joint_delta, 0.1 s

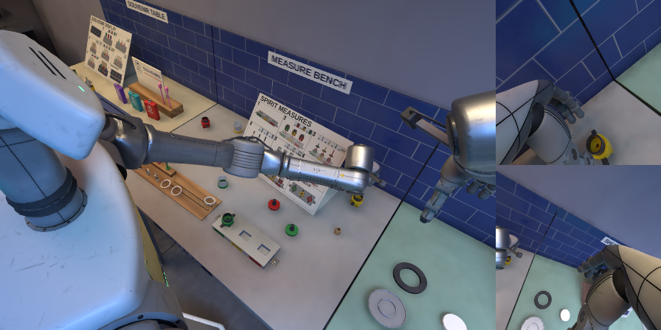R joints 77 63 -36 105 -109 99 -129, 600 -207 500, 0 0 -100, 100 0 0, 104, tips 9 -10 133, 25 112 135, 7 113 135, -11 113 131. L joints 61 7 -51 41 19 -61 64, 846 68 96, 0 0 -100, -97 -25 0, 55, tips 13 -15 134, 26 -86 136, 7 -86 135, -11 -43 71. Torso joints 871. Base. Camera 152 -301 892, 35 60 -72, 87 -50 1

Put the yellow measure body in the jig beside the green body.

Rt500500500 L497482490454496537505501t500500500i500500500m500500500r500500500 B500500500
